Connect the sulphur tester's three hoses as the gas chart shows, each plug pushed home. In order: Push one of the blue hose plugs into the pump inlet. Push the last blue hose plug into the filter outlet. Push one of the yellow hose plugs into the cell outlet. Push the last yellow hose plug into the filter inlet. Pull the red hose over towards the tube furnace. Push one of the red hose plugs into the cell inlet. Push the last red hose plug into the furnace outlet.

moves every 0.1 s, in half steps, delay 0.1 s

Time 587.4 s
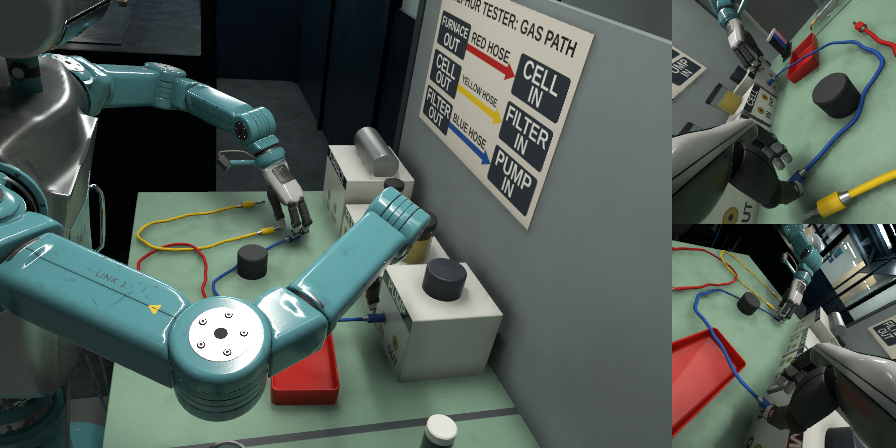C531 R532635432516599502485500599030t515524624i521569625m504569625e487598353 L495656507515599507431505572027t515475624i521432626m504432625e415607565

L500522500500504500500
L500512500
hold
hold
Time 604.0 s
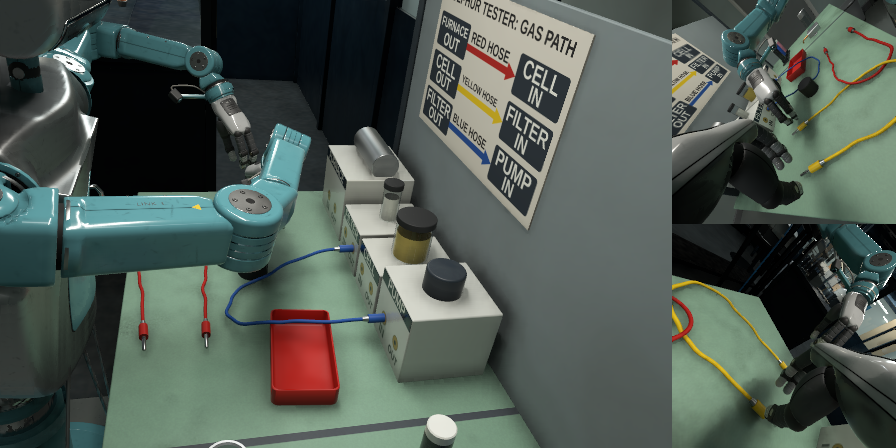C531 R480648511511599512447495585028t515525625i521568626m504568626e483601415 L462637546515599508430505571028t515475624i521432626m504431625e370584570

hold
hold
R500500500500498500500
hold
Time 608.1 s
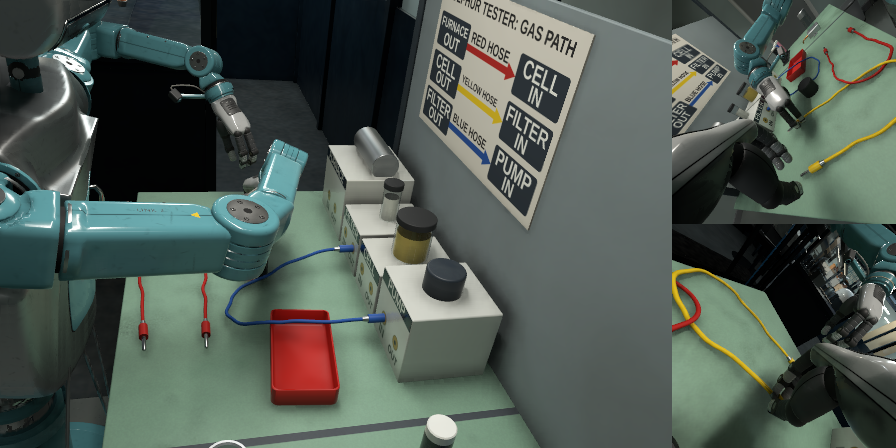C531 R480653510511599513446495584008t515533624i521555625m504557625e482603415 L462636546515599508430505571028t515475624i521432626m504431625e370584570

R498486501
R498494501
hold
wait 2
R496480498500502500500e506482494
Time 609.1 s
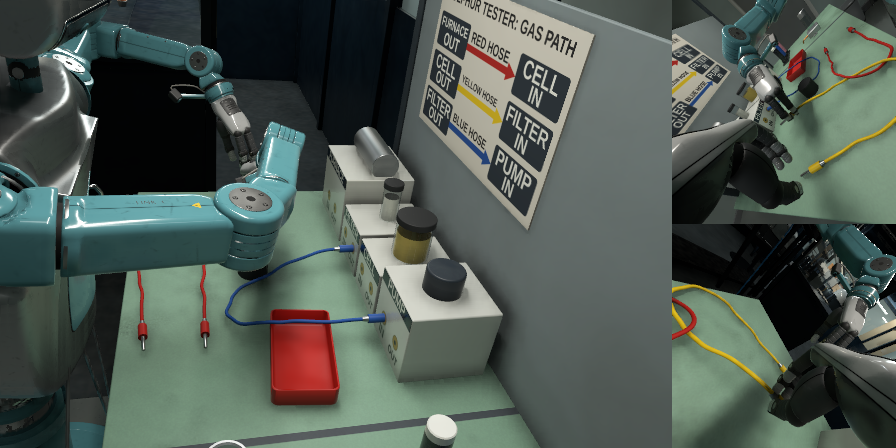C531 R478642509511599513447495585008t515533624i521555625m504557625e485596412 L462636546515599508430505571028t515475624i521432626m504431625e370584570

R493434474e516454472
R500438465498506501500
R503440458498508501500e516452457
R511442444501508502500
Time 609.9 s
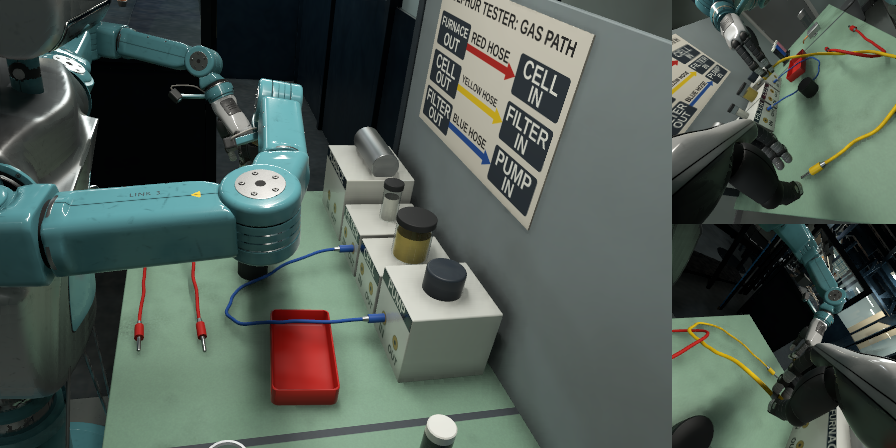C531 R481618488513598512457495590008t515533624i521555625m504557625e492581388 L462636546515599508430505571028t515475624i521432626m504431625e370584570

R534498425498510501500
R538502432498508501500e501502432
R542502439500508500500
R546506444500508500500
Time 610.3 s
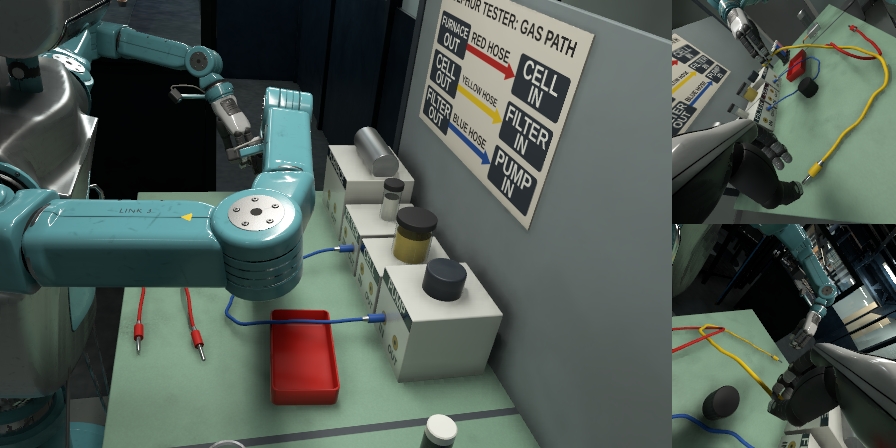C531 R488617472513599511463495593008t515533624i521555625m504557625e492582373 L462637546515599508430505571028t515475624i521432626m504431625e370584570

R546508449498508501500
R541510456498506501500
R533510466
R520506479500502500500
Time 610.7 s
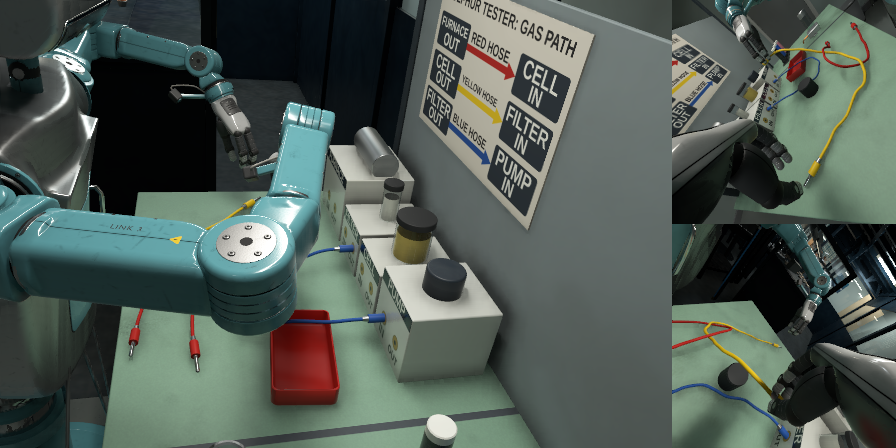C531 R497619462513599510468495594008t515533624i521555625m504557625e491585365 L462636546515599508430505571028t515475624i521432626m504431625e370584570

hold
hold
hold
hold
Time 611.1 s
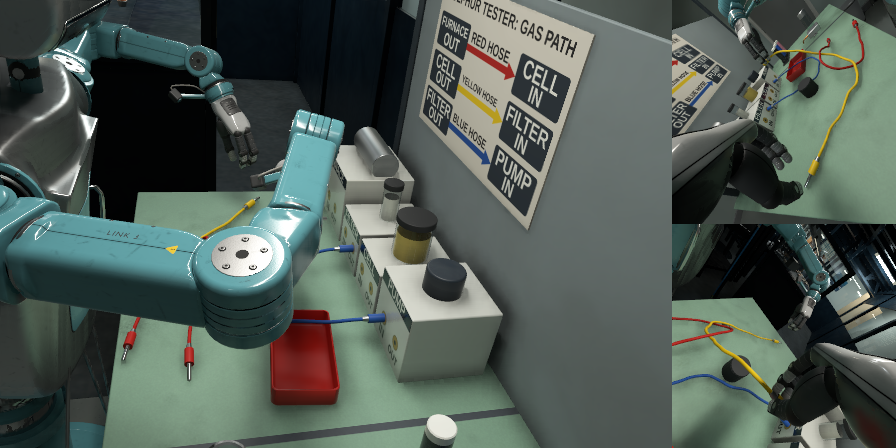C531 R499620460514599510468495595008t515533624i521555625m504557625e491585364 L462636546515599508430505571028t515475624i521432626m504431625e370584570

R514508492500502500500
R526520482
R535532474500504500500e495512480
R539538472500504500500
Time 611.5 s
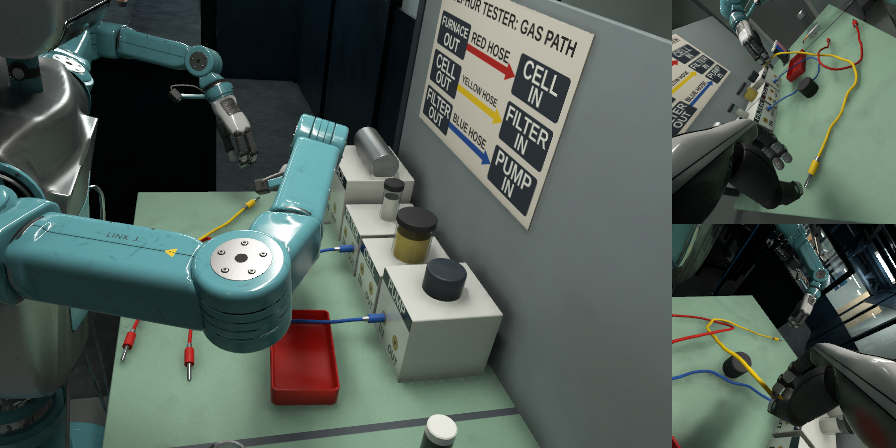C531 R502622458514599510469495595008t515533624i521555625m504557625e491587362 L462636546515599508430505571028t515475624i521432626m504431625e370584570

R543544474500504500500
R544552476500504500500
R542558481499504498500
R538562489499504498500
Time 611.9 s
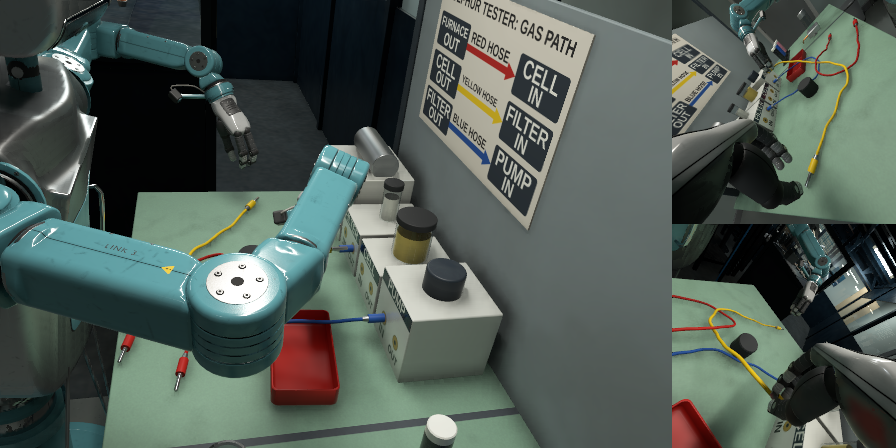C531 R511632453514599510472494596008t515533624i521555625m504557625e490593359 L462637546515599508430505571028t515475624i521432626m504431625e370584570

R533562496
R528560499500502500500
R523552503
R519540505e501514513
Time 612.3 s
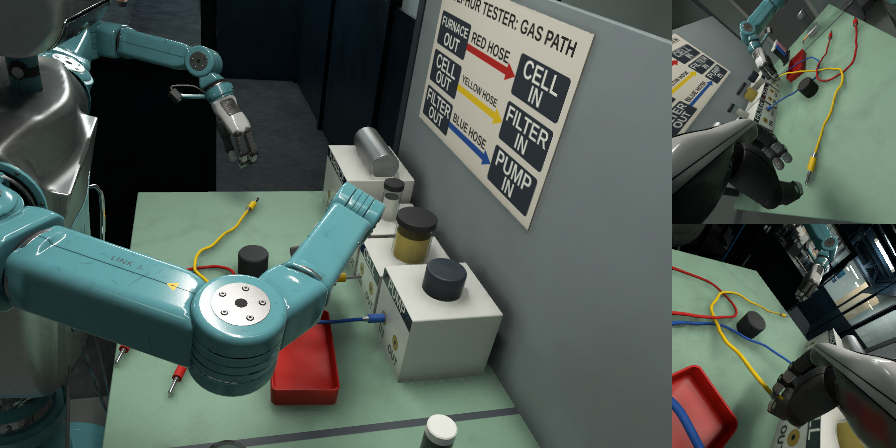C531 R518645452514599509474495596008t515533624i521555625m504557625e489599361 L462637546515599508430505571028t515475624i521432626m504431625e370584570

R510522505
hold
hold
hold
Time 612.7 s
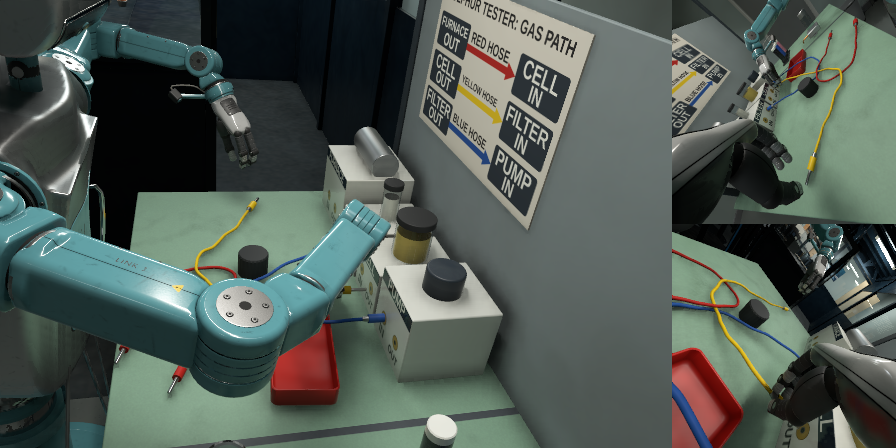C531 R520649453515599509474495596008t515533624i521555625m504556625e490600363 L462636546515599508430505571028t515475624i521432626m504431625e370584570

R504500500
R507500500500498500500
R510500501500496500500
R508500502501496497500
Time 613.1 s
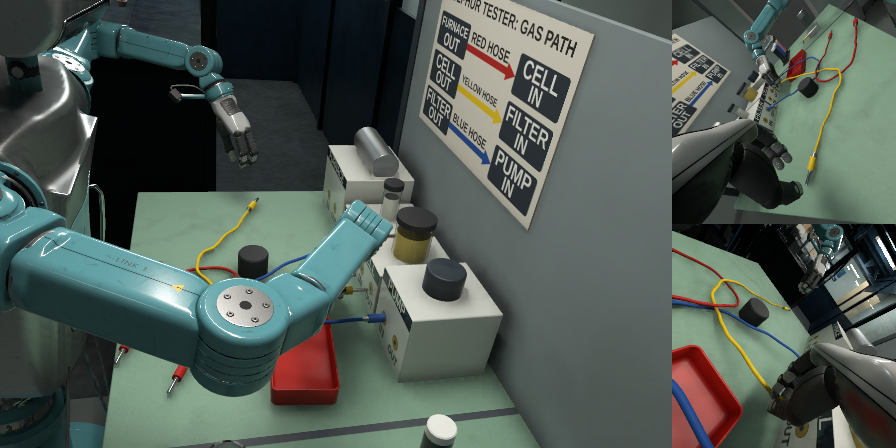C531 R521649453514599509473495596008t515533624i521555625m504556625e490600363 L462637546515599508430505571028t515475624i521432626m504431625e370584570

R505500501
R501500502500498500500
hold
hold
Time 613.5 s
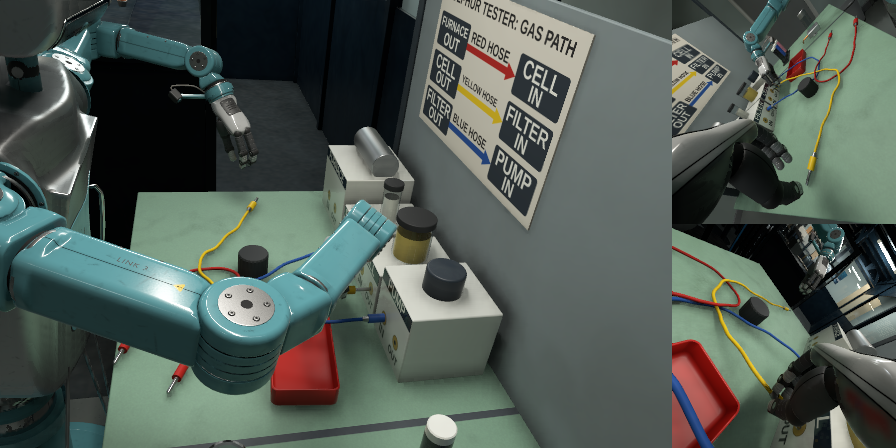C531 R522649453515598510471495596008t515533624i521555625m504556625e490600364 L462637546515599508430505571028t515475624i521432626m504431625e370584570

hold
R504500500
R510500501
R514500503
R516500504
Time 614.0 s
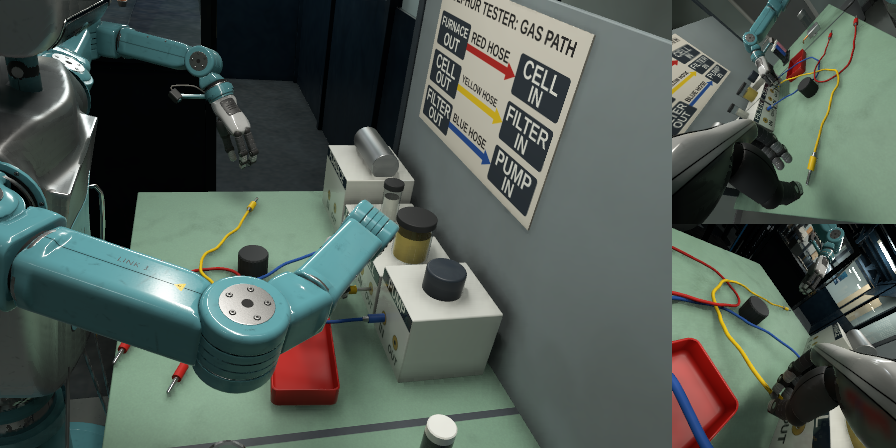C531 R523649453515598510471495596008t515533624i521555625m504557625e490601365 L462637546515599508430505571028t515475624i521432626m504431625e370584570

R516500504
R514498503
hold
hold
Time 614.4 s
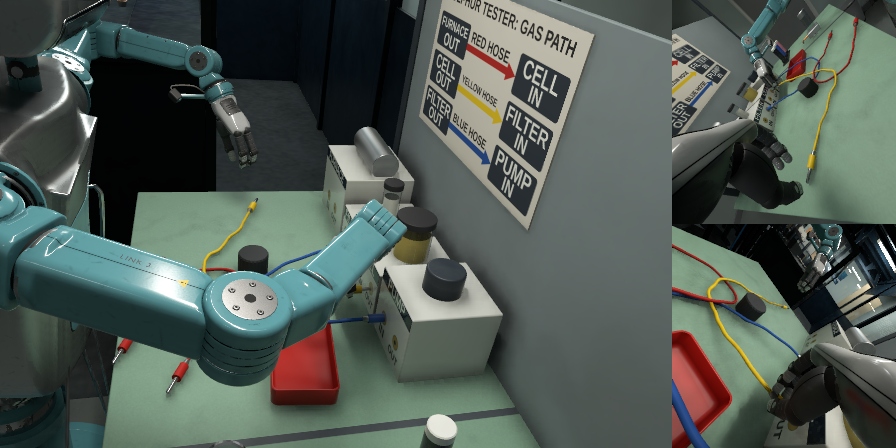C531 R525649454514598510471495596008t516533624i521555625m504556625e490601367 L462636546515599508430505571028t515475624i521432626m504431625e370584570

hold
hold
R507500500t501516495i499489496m500495498
R512500500t501517495i499488496
R514500501t501517494m501494497
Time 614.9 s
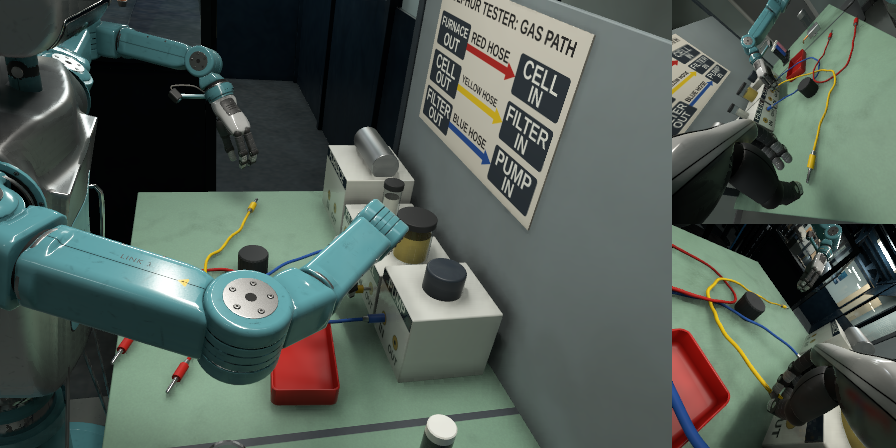C531 R526649454515598510471495596007t516533624i522555625m504557625e491601368 L462636546515599508430505571028t515475624i521432626m504431625e370584570

R515500502t501517494
R518502503
R521502504
R524502504
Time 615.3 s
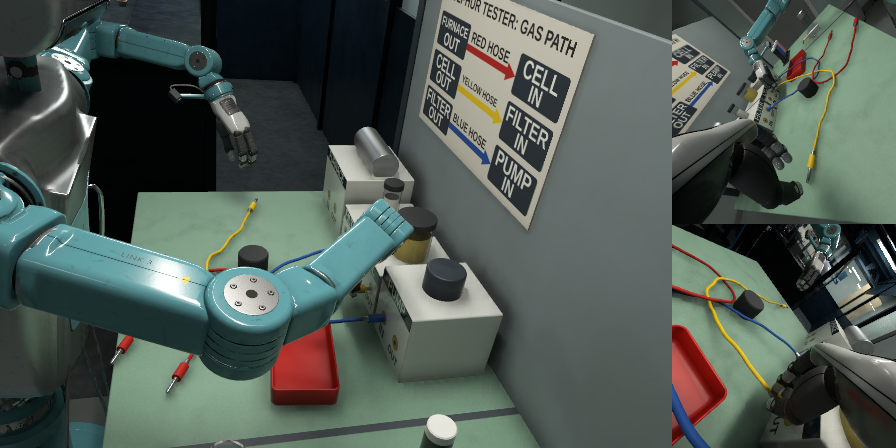C531 R527649455514599510471495595007t518534624i522555626m505556625e491601370 L462636546515599508430505571028t515475624i521432626m504431625e370584570

R525502503
hold
hold
hold
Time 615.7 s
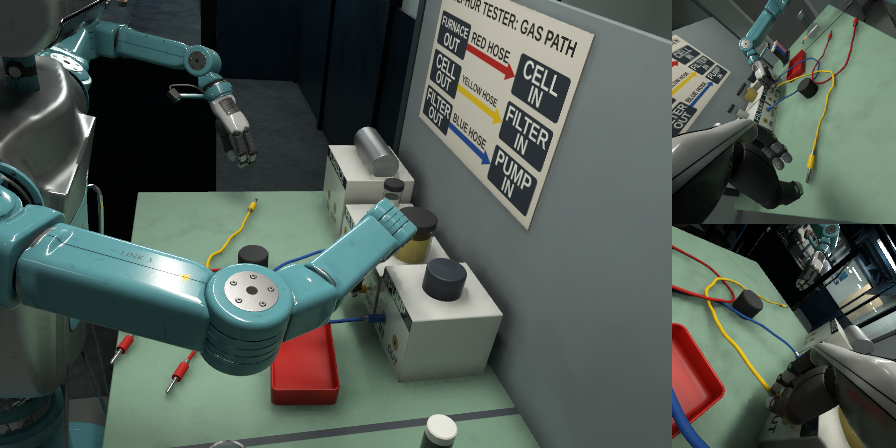C531 R528649455514599510471495595007t519534624i523555626m505556625e491601371 L462636546515599508430505571028t515475624i521432626m504431625e370584570

hold
hold
R517502501
R520502502
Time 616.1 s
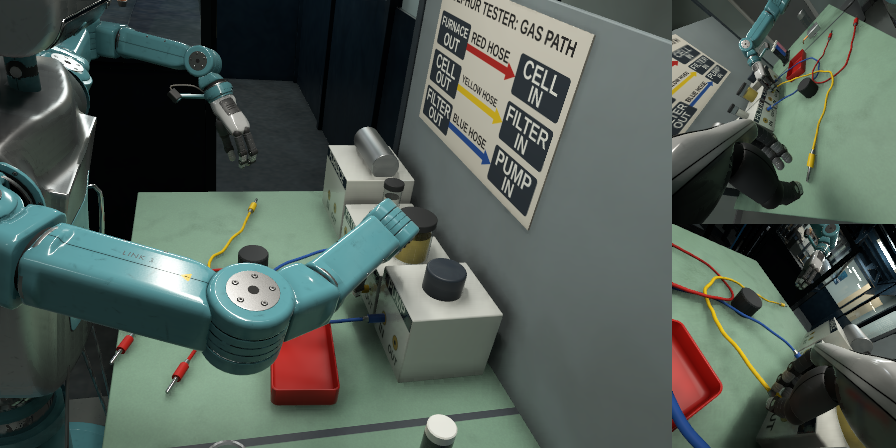C531 R529649455514599510471495595007t519534624i523555626m505556625e491601371 L462636546515599508430505571028t515475624i521432626m504431625e370584570

R521502504
R523502503
R522502501
R522502501
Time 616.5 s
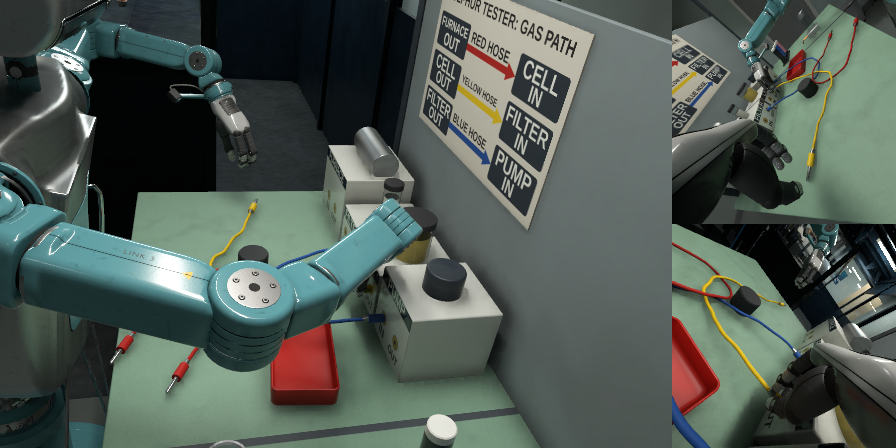C531 R530649455513599509470495595007t519534624i523556626m505556625e491601373 L462636546515599508430505571028t515475624i521432626m504431625e370584570

hold
hold
R516502500
R512502500
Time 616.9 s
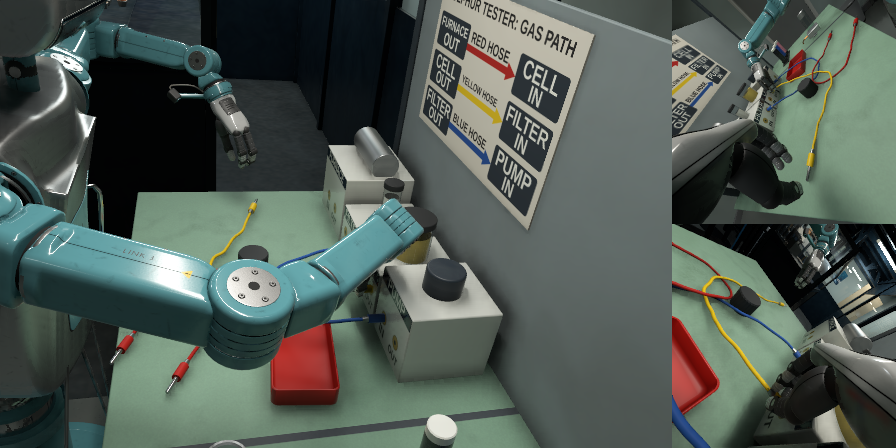C531 R530649455513599509470495595007t519534624i523556626m505556625e491601373 L462636546515599508430505571028t515475624i521432626m504431625e370584570

R506502499
R501502497
R496502498
R495502499
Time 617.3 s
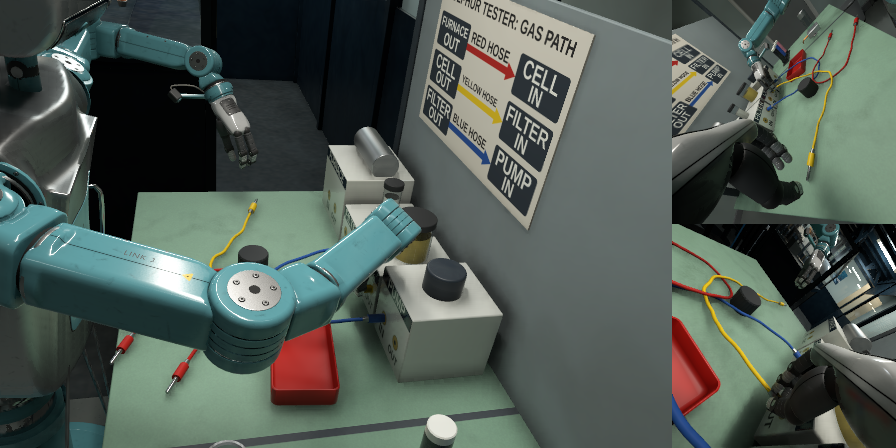C531 R530649455515598510471495596007t518534624i522556626m505556625e491601371 L462636546515599508430505571028t515475624i521432626m504431625e370584570

hold
Rt501516495m500494498
R497502499t500517494i498487495
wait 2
Rt501515495i499490496m500496498
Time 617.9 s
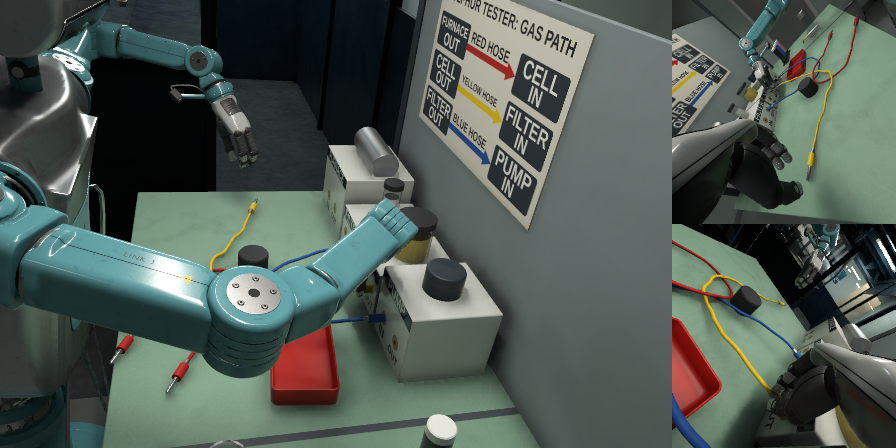C531 R529649455515598510471495596007t516534624i521555626m504556625e491601370 L462636546515599508430505571028t515475624i521432626m504431625e370584570

Rt500505498i500499498m500503499
Rt500495500i501513501m500509500
Rt500491500i501516500m500512500
Rt500490501i500512500m500511501
Rt500494500i500504499m500505500
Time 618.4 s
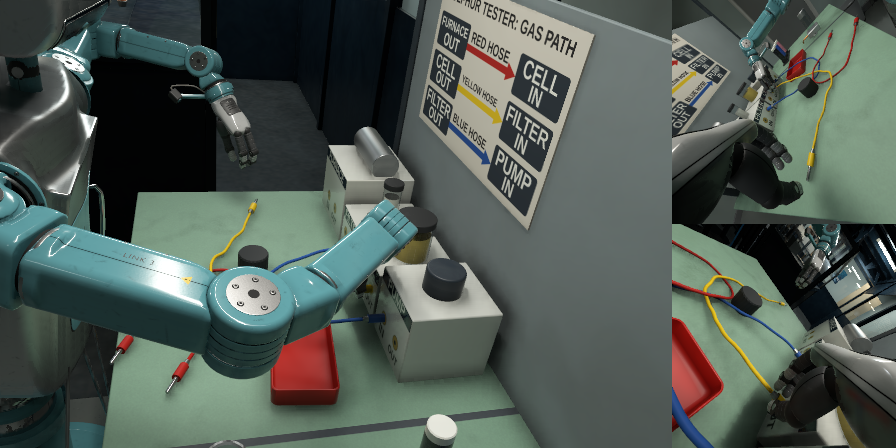C531 R529649455515598510471495596024t515528624i521568626m504566625e491601370 L462636546515599508430505571028t515475624i521432626m504431625e370584570

hold
hold
hold
hold
R500492500 L502502496500492500500
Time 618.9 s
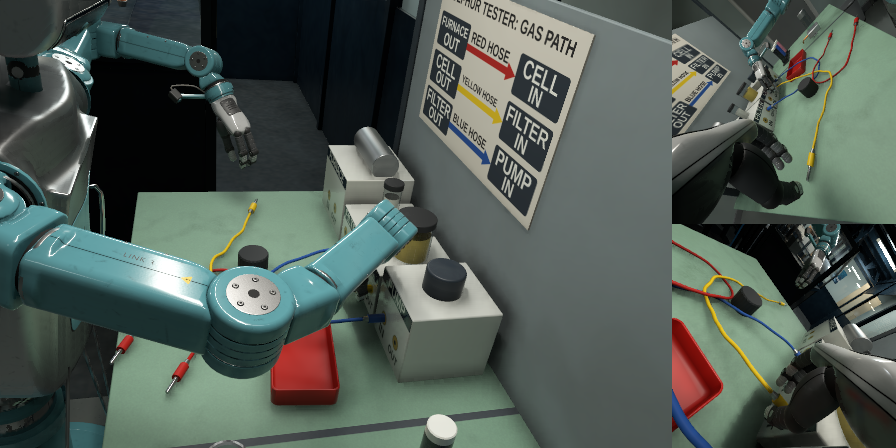C531 R529649455515598510471495596030t515524624i521569625m504569625e491601370 L462636546515599508430505571028t515475624i521432626m504431625e370584570

R500484500 L506502491500484500500
R499478498e503482493 L508504486500478500500
R497476499 L510506482500474500500
R496476498 L512510481500470500500
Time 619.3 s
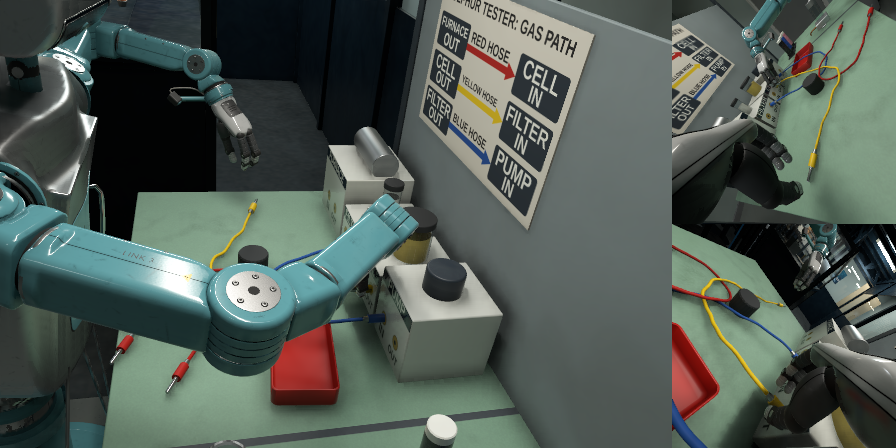C531 R529646455515598510471495596030t515524624i521569625m504569625e491598369 L463637544513599509422505562028t515475624i521432626m504431625e370584570

R496474498500502500500 L514512480499468498500
R497474495500504500500 L515518479499466498500
R496474493497506499500 L516522476500464500500
R498478489496508500500 L518524475500464500500
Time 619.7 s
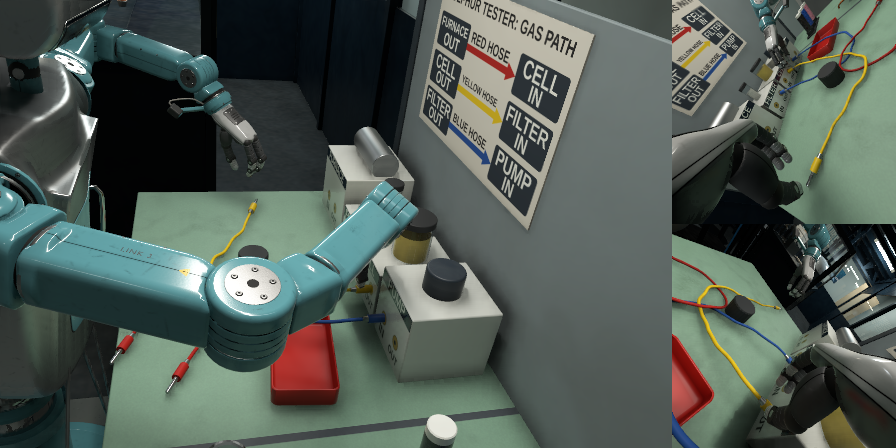C531 R528640454515598509473495596030t515524624i521569625m504569625e491596367 L466640540511599512409505542028t515475624i521432626m504431625e373586571

R497480488496510500500 L519526477500466500500
R498482485496510500500 L517530478500468500500
R498484485496510500500 L517534478500472500500
R499486487496510500500 L515534482499476498500
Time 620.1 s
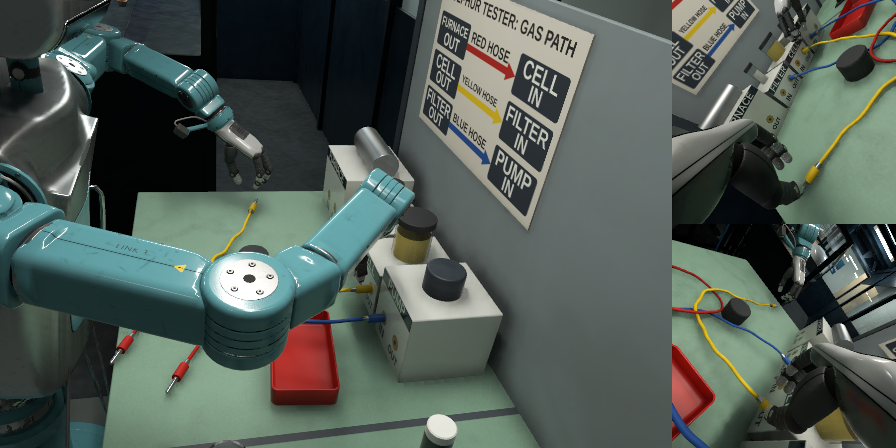C531 R527636451516599505480498598030t515524624i521569625m504569625e491592365 L470646535508599515402505519028t515475624i521432626m504431625e382592572

R498490489497510499500 L511532484499480498500
R499496494 L505520490502488499500
hold
L500502500500500500500
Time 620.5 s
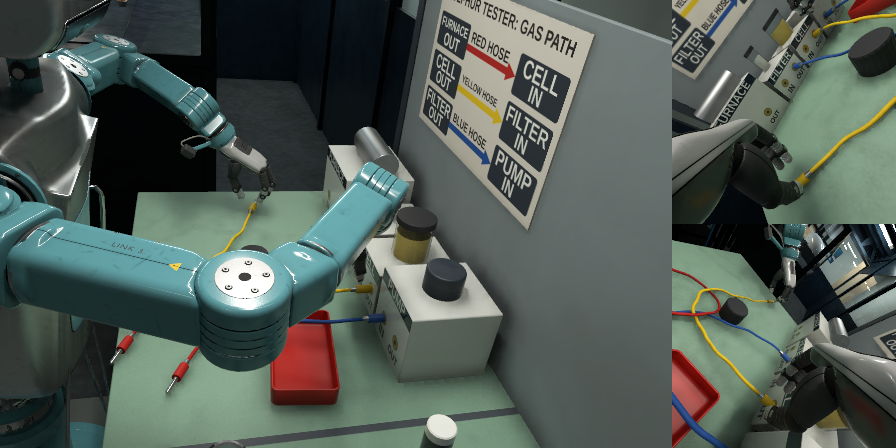C531 R527634449516599502485500599030t515524624i521569625m504569625e491591363 L472651532507599516400506508028t515475624i521432626m504431625e387596572

hold
hold
L500508500
L500520500
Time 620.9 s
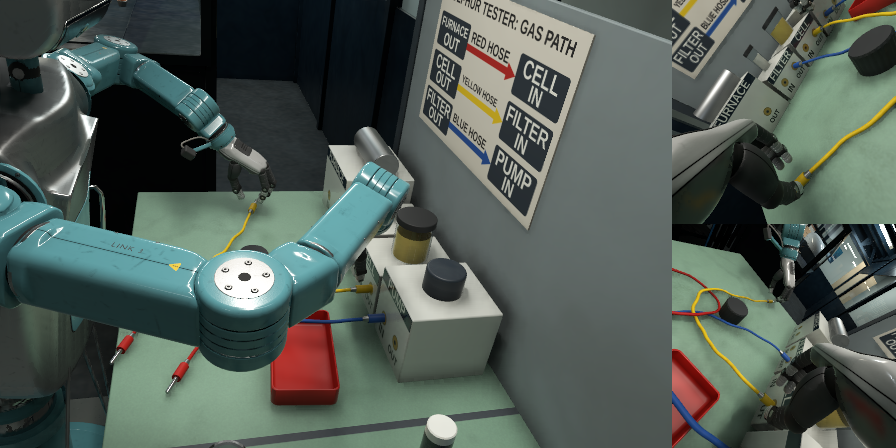C531 R527634449516599502485500599030t515524624i521569625m504569625e491591363 L472652532507599515400506508028t515475624i521432626m504431625e387596572

L500528500
L500530500
L500528500
L500522500
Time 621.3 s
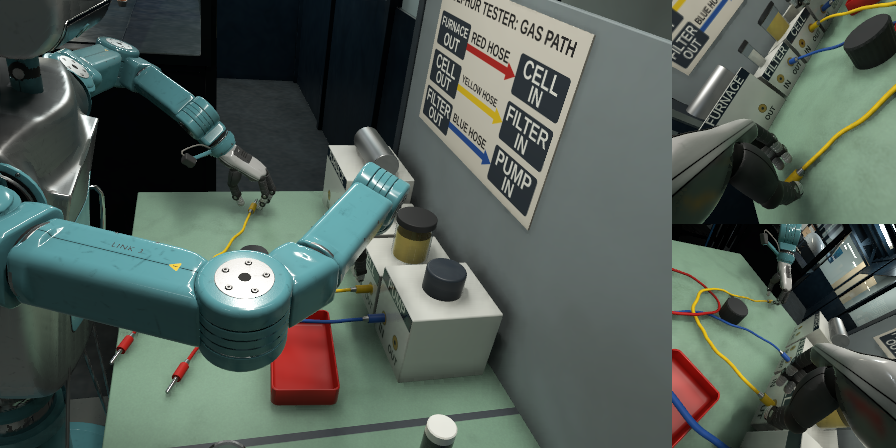C531 R527634449516599502485500599030t515524624i521569625m504569625e491591363 L472657532507599515400505508028t515475624i521432626m504431625e387598572

L500514500
hold
R500500500
Lt501499500
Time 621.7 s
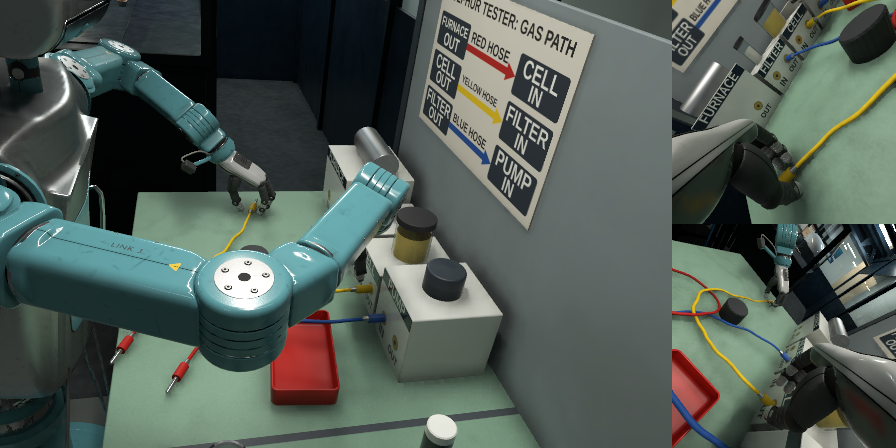C531 R527634449516599502485500599030t515524624i521569625m504569625e491591363 L472659532507599515400505508028t515475624i521432626m504431625e388598572

hold
Lt501495500i500506500m500505500
hold
Li500507500m500505500
Lt500496500i500507500m500505500
Lt500496500i500507500m500505500
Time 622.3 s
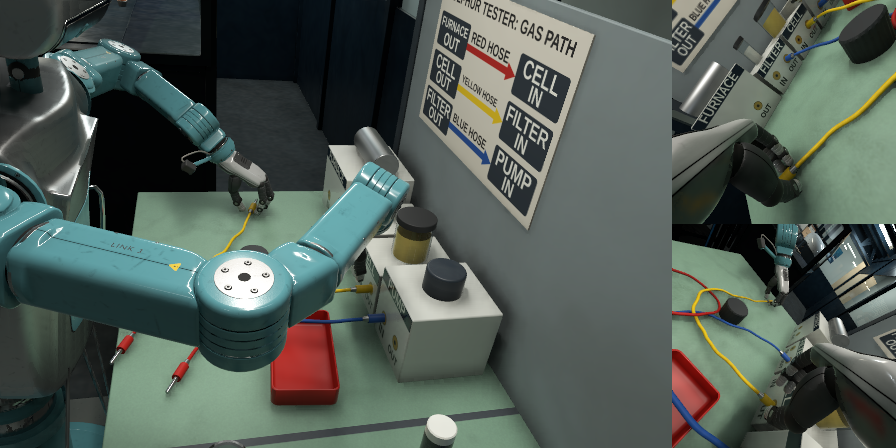C531 R527634449516599502485500599030t515524624i521569625m504569625e491591363 L472659532506599515400505508019t515472624i521439626m504437625e388598572

Lt500496500i500507499m500505500
Lt501495500i500507499m500505500
Lt501500500i500502500m500505500
Lm500506500
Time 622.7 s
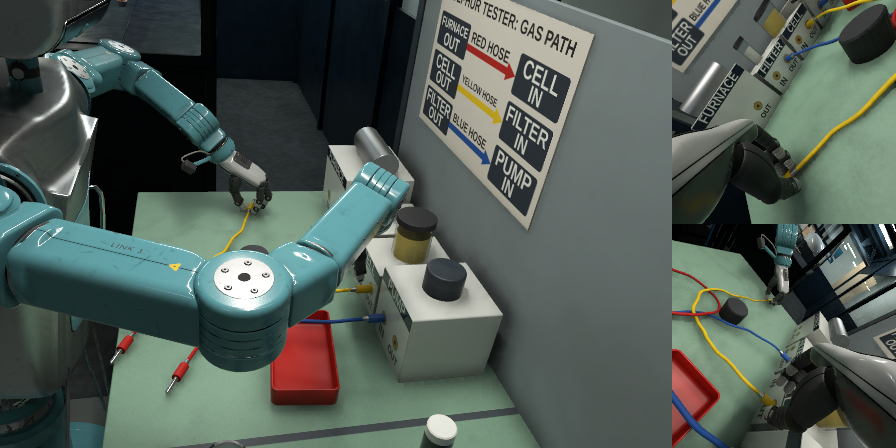C531 R527634449516599502485500599030t515524624i521569625m504569625e491591363 L472659532507599515400505508010t514470625i521445626m504443626e388598572

Lt501495499i500503499m500501499
Lt501490498i500506498m500501499
Lt501485496i499509497m501502498
hold
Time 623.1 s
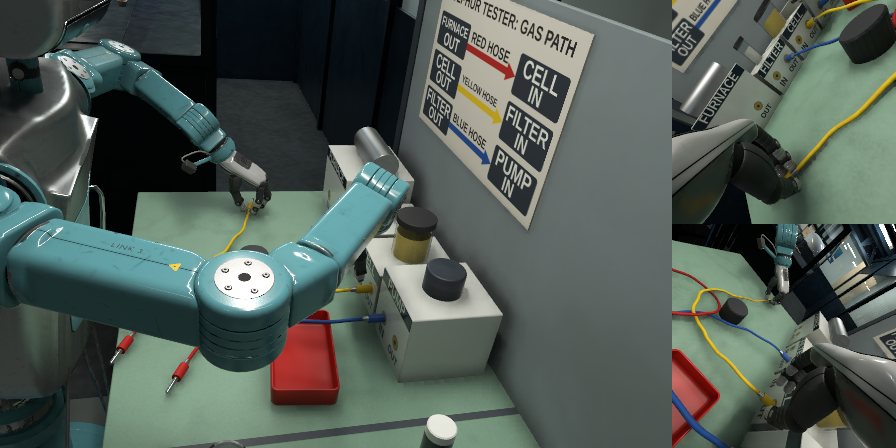C531 R527634449516599502485500599030t515524624i521569625m504569625e491591363 L472659532507599515400505508009t514469625i521446626m504444626e388599572

Lt502486496i499509496m500505497
L500496500m500505498
L500488500
L499480498i499509497
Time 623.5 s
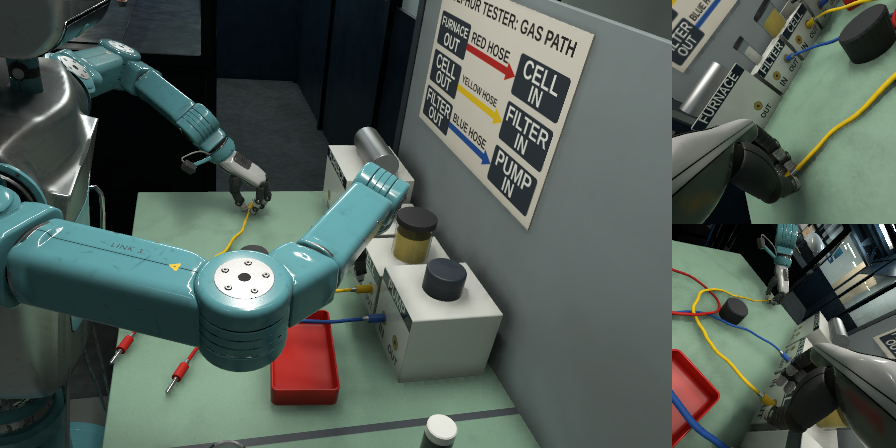C531 R527634449516599502485500599030t515524624i521569625m504569625e491591363 L472659532507599515400505508008t514468624i521446625m504444625e387598572

L499476498
L499474498
L501474497
L501478497
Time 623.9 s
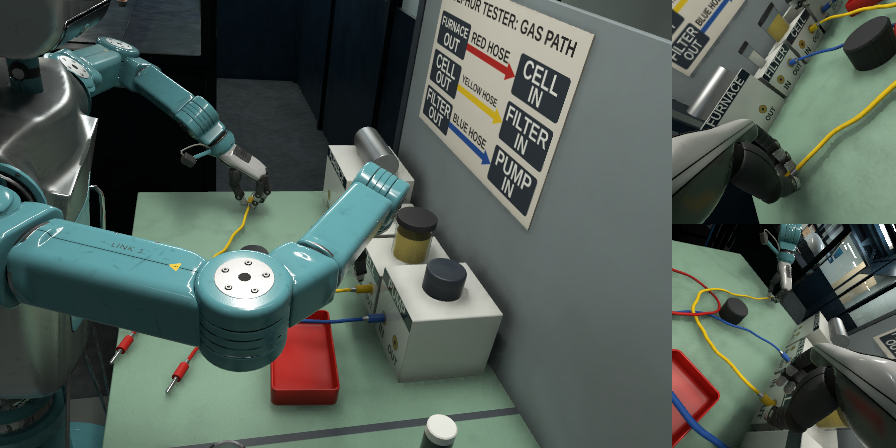C531 R527634449516599502485500599030t515524624i521569625m504569625e491591363 L472654532507599515400506508008t514468624i521446626m504444626e387597572

L501482497e503488501
hold
L500496500
hold
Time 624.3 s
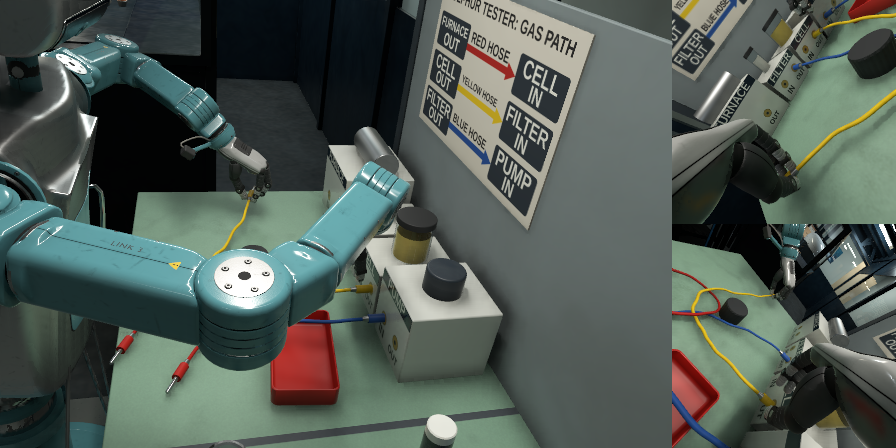C531 R527634449516599502485500599030t515524624i521569625m504569625e491591363 L472651531507599515400506508008t514468624i521446626m504444626e387595572

L500500500
hold
L500490496500504500500
L501472490500510500500
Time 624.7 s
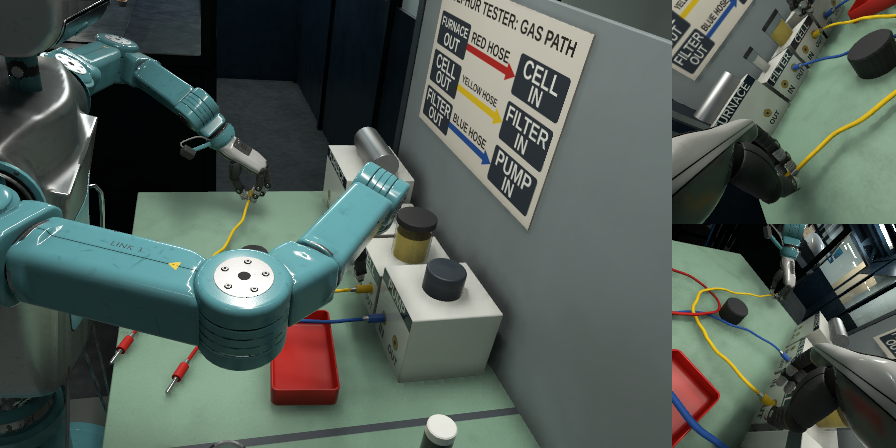C531 R527634449516599502485500599030t515524624i521569625m504569625e491591363 L472650531507599515401505509008t514468624i521446626m504444626e387595572

L503456486500516500500
L506446482500520500500
L507444477500522500500
L508444474500524500500
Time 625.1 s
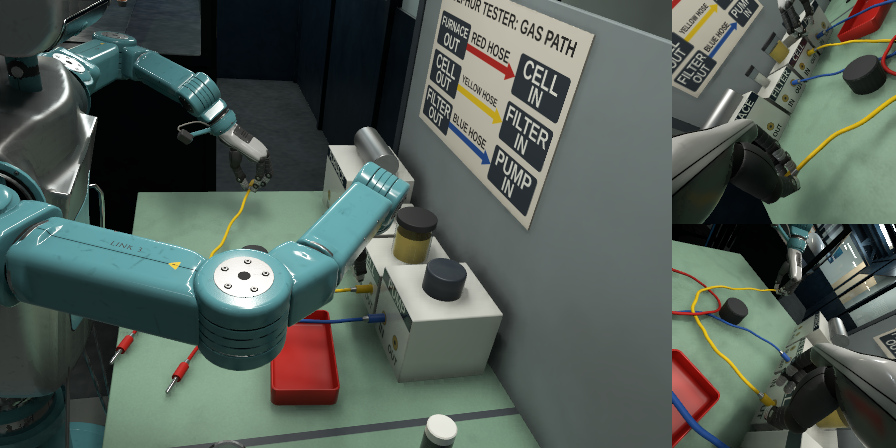C531 R527634449516599502485500599030t515524624i521569625m504569625e491591363 L473640527509599514403506522008t514468624i521446626m504444626e388593572

L508450471498528501500
L512458469498530501500
L514470466500532500500
L518478464500534500500
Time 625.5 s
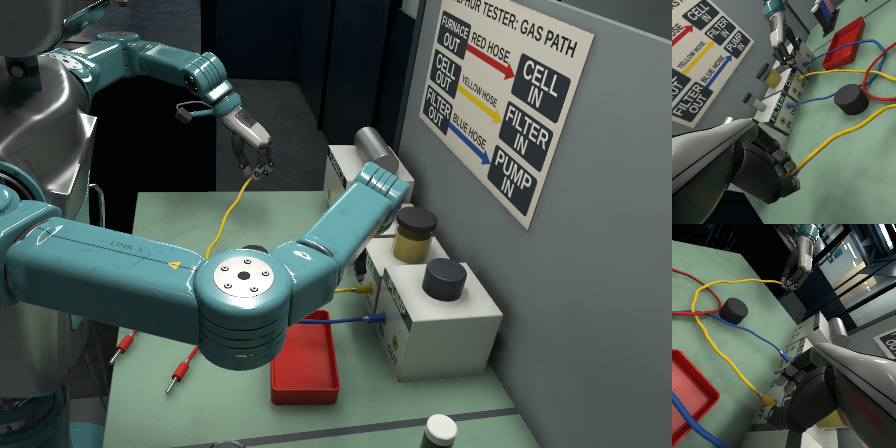C531 R527634449516599502485500599030t515524624i521569625m504569625e491591363 L475631521511599512409505542008t514468624i521446626m504444626e392593572

L525482461500534500500
L532484460498534501500
L536486459498536501500
L539490460500536500500
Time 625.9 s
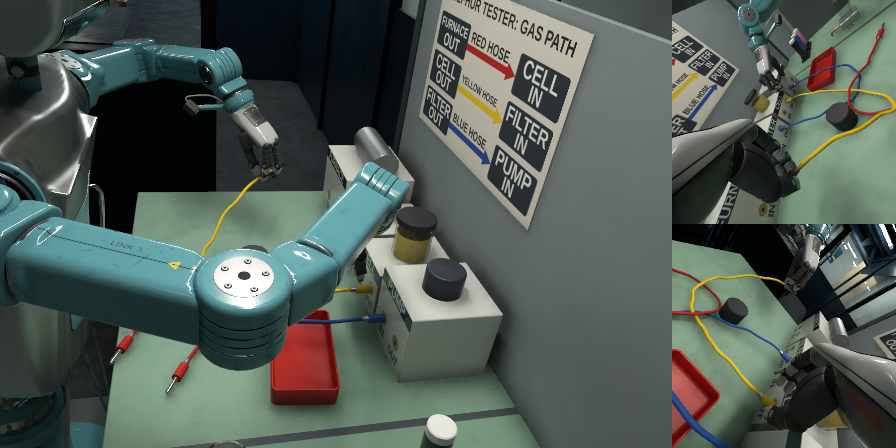C531 R527634449516599502485500599030t515524624i521569625m504569625e491591363 L481628513513599508423505564008t514468624i521446626m504444626e403595571

L540494462500536500500
L539498464499536498500e558506483
L540506469499536498500
L539516472500538500500
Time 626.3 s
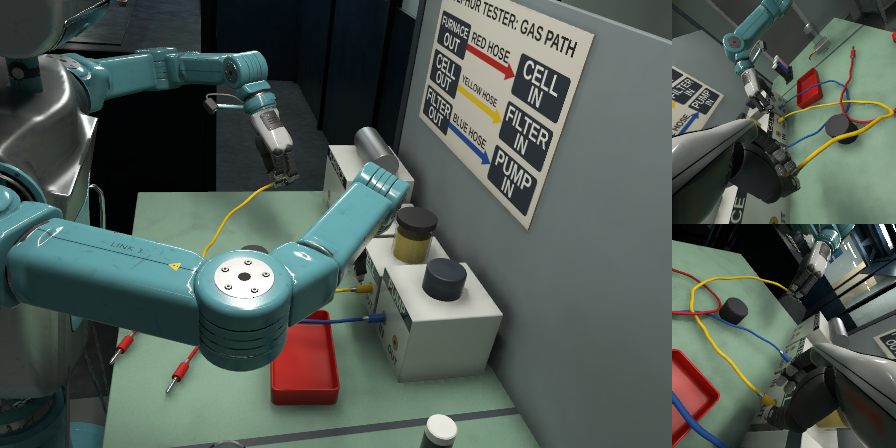C531 R527635449516599502485500599030t515524624i521569625m504569625e491592363 L490627505515599504442505582008t514468624i521446626m504444626e416597567

L540528473500538500500
L539540476500536500500
L540548481500532500500
L539550483500526500500
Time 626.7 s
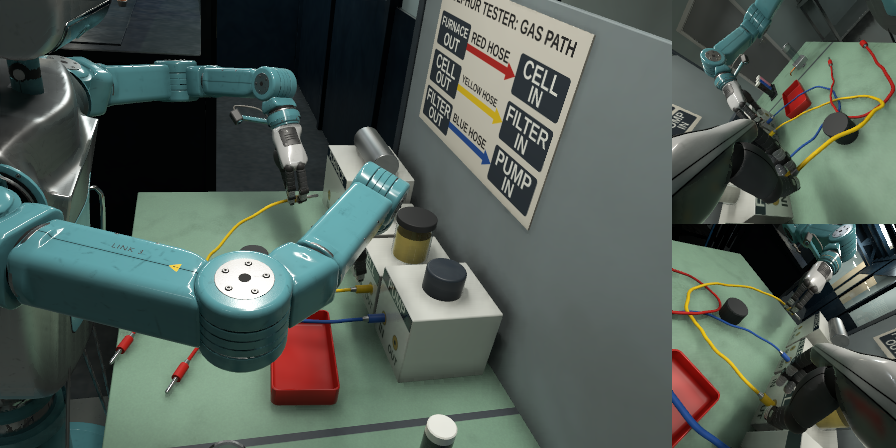C531 R527634449516599502485500599030t515524624i521569625m504569625e491591363 L498635500516599500465505594008t514468624i521446626m504444626e427602561

L537548487500522500500
L536544490499516498500
L534544494499510498500
L530544496502508499500
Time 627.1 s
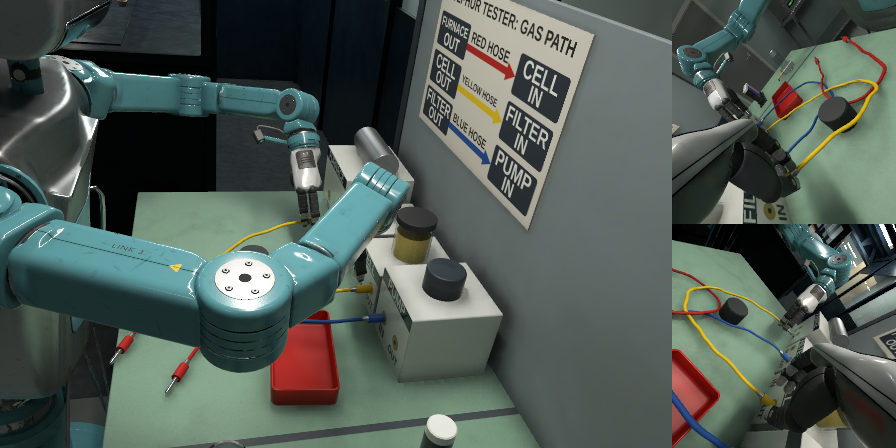C531 R527634449516599502485500599030t515524624i521569625m504569625e491591363 L506645497516599497477506597008t515468624i521446626m504444626e433607555

L522532498
L509516499
L503504501
hold
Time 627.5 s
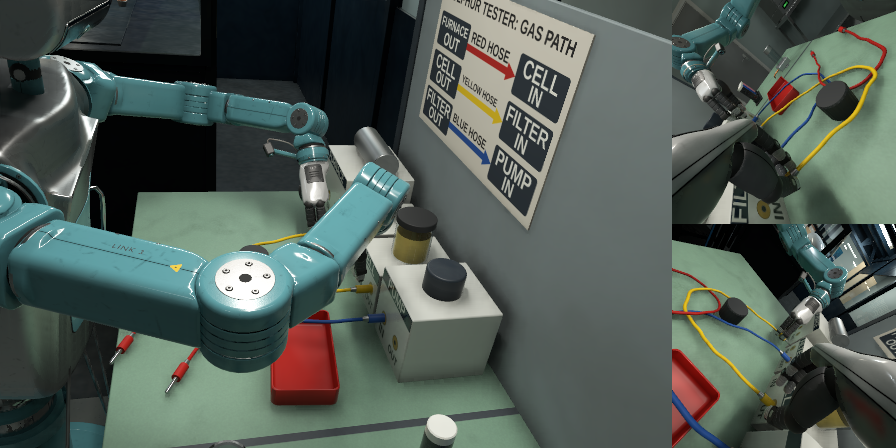C531 R527634449516599502485500599030t515524624i521569625m504569625e491591363 L508649497516599498480505598008t515468624i521446626m504444626e436609553

hold
hold
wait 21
L503498501
L508498502498500501500
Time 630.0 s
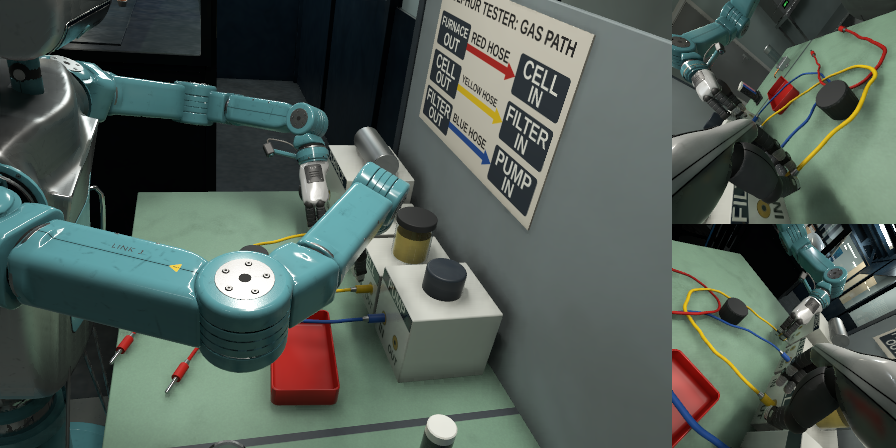C531 R527634449516599502485500599030t515524624i521569625m504569625e491591363 L509649497516599498479505598008t515468624i521446626m504444626e436609553

L511498503
L509500504
L505500501501500502500
L503500501
